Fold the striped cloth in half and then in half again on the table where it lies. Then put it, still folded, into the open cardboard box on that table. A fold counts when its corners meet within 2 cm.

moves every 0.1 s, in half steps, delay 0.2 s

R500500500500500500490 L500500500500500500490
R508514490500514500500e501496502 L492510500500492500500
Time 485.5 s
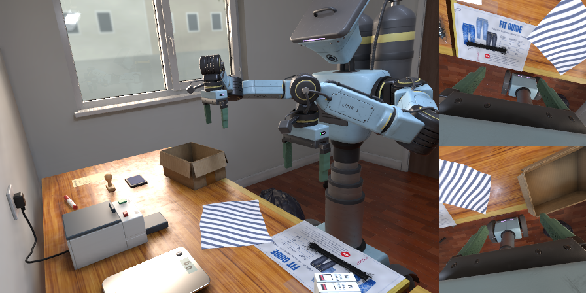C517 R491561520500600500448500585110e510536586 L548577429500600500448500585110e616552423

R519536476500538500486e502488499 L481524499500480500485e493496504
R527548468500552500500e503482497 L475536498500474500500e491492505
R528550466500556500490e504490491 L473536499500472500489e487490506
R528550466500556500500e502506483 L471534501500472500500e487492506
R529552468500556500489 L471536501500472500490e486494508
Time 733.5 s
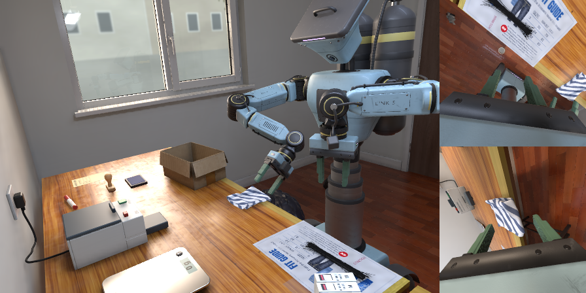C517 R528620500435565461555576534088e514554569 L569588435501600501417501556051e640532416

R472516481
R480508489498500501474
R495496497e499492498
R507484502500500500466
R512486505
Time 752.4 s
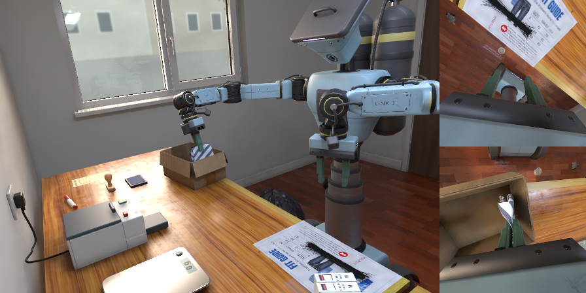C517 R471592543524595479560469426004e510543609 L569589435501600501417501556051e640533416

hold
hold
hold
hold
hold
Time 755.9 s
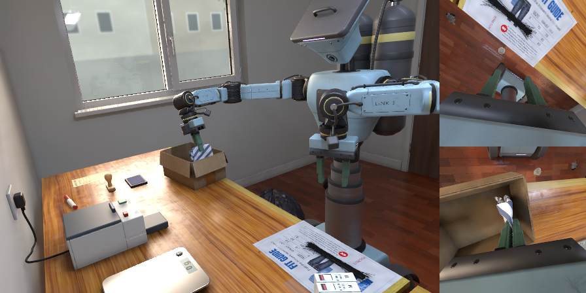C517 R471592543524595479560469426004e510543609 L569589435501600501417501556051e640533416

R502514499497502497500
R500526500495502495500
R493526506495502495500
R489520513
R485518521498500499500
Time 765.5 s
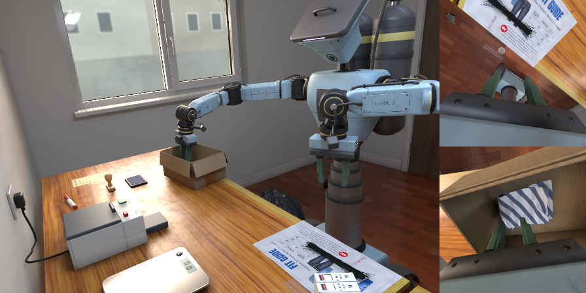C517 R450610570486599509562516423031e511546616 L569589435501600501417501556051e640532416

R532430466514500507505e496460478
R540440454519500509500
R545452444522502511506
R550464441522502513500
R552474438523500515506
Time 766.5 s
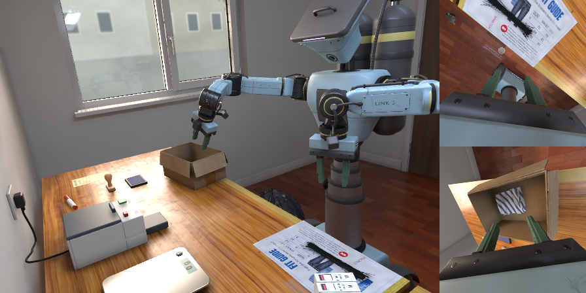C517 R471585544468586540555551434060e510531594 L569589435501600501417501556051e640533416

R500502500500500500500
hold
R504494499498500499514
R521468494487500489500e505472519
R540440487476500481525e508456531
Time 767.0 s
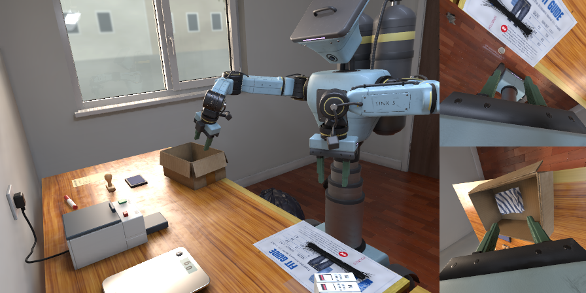C517 R472585543467585541554553434060e510530592 L569589435501600501417501556051e640532416

R554432484472500479500
R559440482471500477513
R565452479473500476500
R567460478475500478500
R544476486484500486500
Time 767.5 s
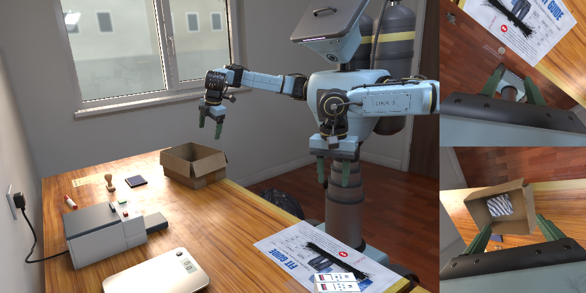C517 R483571539481596522560529426100e512522599 L569588435501600501417501556051e640532416

hold
hold
R500502500
hold
hold
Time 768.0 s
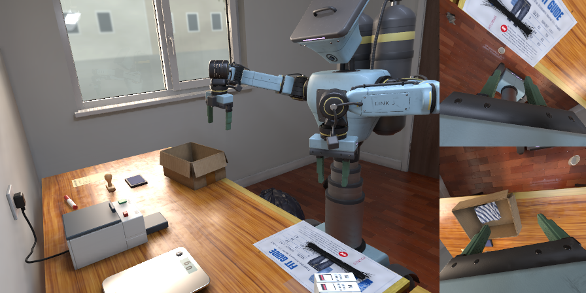C517 R493566536491599510563514423100e512522603 L569589435501600501417501556051e640532416

hold
hold
hold
hold
hold
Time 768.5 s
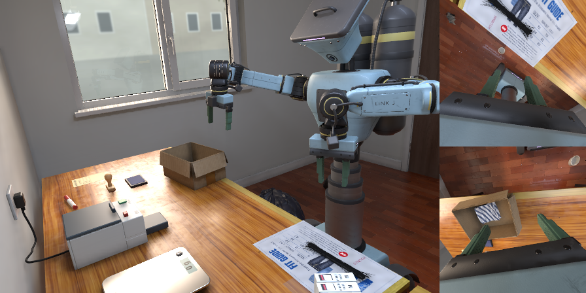C517 R493566536491599510563514423100e512522603 L569589435501600501417501556051e640532416

hold
hold
hold
hold
hold
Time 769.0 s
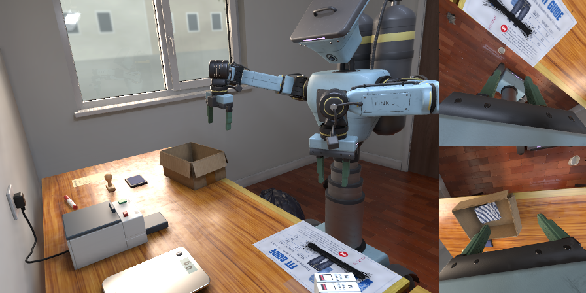C517 R493566536491599510563514423100e512522603 L569589435501600501417501556051e640532416

done
